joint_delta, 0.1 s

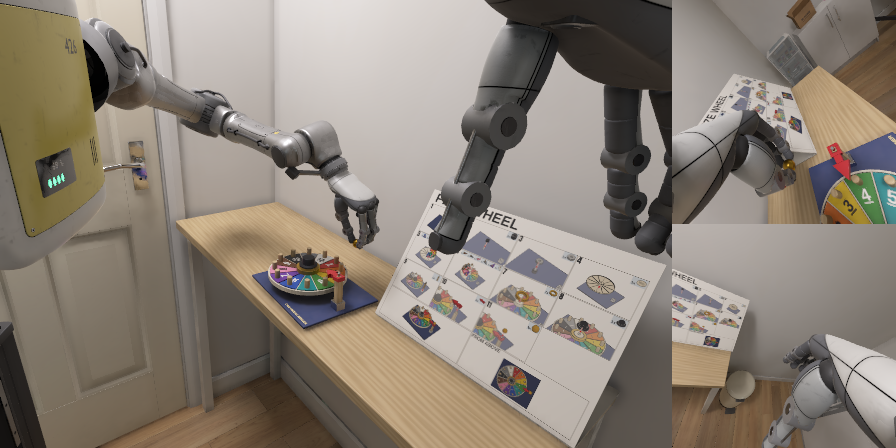R joints 46 83 -12 118 -101 91 -138, 514 -333 438, 0 0 -100, 100 0 0, 104, tips 9 -10 133, 25 112 135, 7 113 135, -11 113 131. L joints 24 70 -43 127 52 -46 8, 553 276 152, 15 5 -99, -62 78 -6, 11, tips 16 -37 134, 25 -65 135, 7 -62 135, -11 -47 60. Torso joints 823. Base. Camera 359 -524 519, 17 91 -38, 99 -16 5

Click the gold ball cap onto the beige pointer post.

R500500500500499500500500 L469466492559412455564489t501487496i499507497m500506497r500500500 B500500500
